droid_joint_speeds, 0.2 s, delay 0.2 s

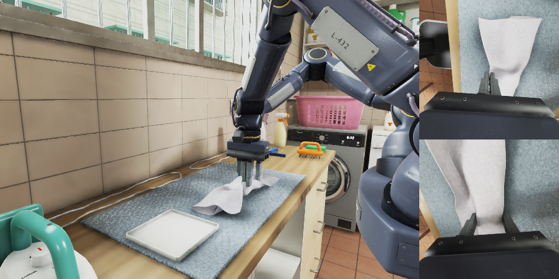R joints 9 58 29 90 -57 56 -39, 508 -104 20, -1 0 -100, 100 -1 -1, 54. L joints -14 48 9 99 -36 47 -40, 455 45 62, 0 0 -100, 100 1 0, 2. Torso joints 524. Base. Camera 187 697 305, 51 -84 -17, -86 -52 1

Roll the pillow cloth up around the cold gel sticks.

[0.00, 0.00, 0.00, 0.00, 0.00, 0.00, 0.00, 0.52, -0.04, -0.10, 0.06, -0.04, 0.07, 0.15, -0.02, 1.00, 0.000, 0.000, 0.000, 0.00]
